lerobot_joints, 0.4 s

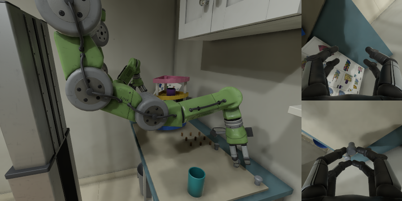R joints -4 5 44 48 135 102 105, 613 -214 83, 23 -21 -95, 67 74 0, 20, tips 18 -18 146, 18 18 146, -18 6 142, -18 -6 143. L joints 51 -6 38 91 125 144 24, 358 527 168, 16 14 -98, -66 75 0, 66, tips 18 41 147, 18 -41 147, -18 -41 147, -18 41 147. Torso joints 844. Base. Camera 147 -586 478, 25 92 -29, 96 -26 0
{"right_j1.pos": -4.3, "right_j2.pos": 5.4, "right_j3.pos": 43.7, "right_j4.pos": 48.1, "right_j5.pos": 135.3, "right_j6.pos": 101.8, "right_j7.pos": 104.7, "right_grip.pos": 16, "right_thumb_x.pos": 18.2, "right_thumb_y.pos": -17.9, "right_thumb_z.pos": 146.1, "right_index_x.pos": 18.4, "right_index_y.pos": 18.3, "right_index_z.pos": 146.0, "right_middle_x.pos": -18.4, "right_middle_y.pos": 6.4, "right_middle_z.pos": 142.3, "right_ring_x.pos": -18.4, "right_ring_y.pos": -6.4, "right_ring_z.pos": 142.6, "left_j1.pos": 51.3, "left_j2.pos": -6.2, "left_j3.pos": 37.9, "left_j4.pos": 91.1, "left_j5.pos": 125.2, "left_j6.pos": 144.1, "left_j7.pos": 24.0, "left_grip.pos": 52, "left_thumb_x.pos": 18.5, "left_thumb_y.pos": 41.3, "left_thumb_z.pos": 146.7, "left_index_x.pos": 18.4, "left_index_y.pos": -40.9, "left_index_z.pos": 146.6, "left_middle_x.pos": -18.4, "left_middle_y.pos": -40.9, "left_middle_z.pos": 146.7, "left_ring_x.pos": -18.4, "left_ring_y.pos": 40.6, "left_ring_z.pos": 146.7, "t1.pos": 844.4, "forward.pos": 0.0, "left.pos": 0.0, "turn_left.pos": 0.0}

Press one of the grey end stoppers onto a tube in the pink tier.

{"right_j1.pos": -13.3, "right_j2.pos": -3.2, "right_j3.pos": 55.4, "right_j4.pos": 54.5, "right_j5.pos": 127.9, "right_j6.pos": 115.8, "right_j7.pos": 97.1, "right_grip.pos": 4, "right_thumb_x.pos": 18.2, "right_thumb_y.pos": -6.2, "right_thumb_z.pos": 141.9, "right_index_x.pos": 18.4, "right_index_y.pos": 1.6, "right_index_z.pos": 139.9, "right_middle_x.pos": -18.4, "right_middle_y.pos": 2.2, "right_middle_z.pos": 140.1, "right_ring_x.pos": -18.4, "right_ring_y.pos": -2.5, "right_ring_z.pos": 141.1, "left_j1.pos": 51.3, "left_j2.pos": -6.1, "left_j3.pos": 37.9, "left_j4.pos": 91.1, "left_j5.pos": 125.2, "left_j6.pos": 144.1, "left_j7.pos": 24.1, "left_grip.pos": 52, "left_thumb_x.pos": 18.5, "left_thumb_y.pos": 41.1, "left_thumb_z.pos": 146.7, "left_index_x.pos": 18.4, "left_index_y.pos": -40.9, "left_index_z.pos": 146.9, "left_middle_x.pos": -18.4, "left_middle_y.pos": -41.3, "left_middle_z.pos": 146.8, "left_ring_x.pos": -18.4, "left_ring_y.pos": 41.0, "left_ring_z.pos": 146.7, "t1.pos": 844.4, "forward.pos": 0.1, "left.pos": -0.1, "turn_left.pos": 0.0}
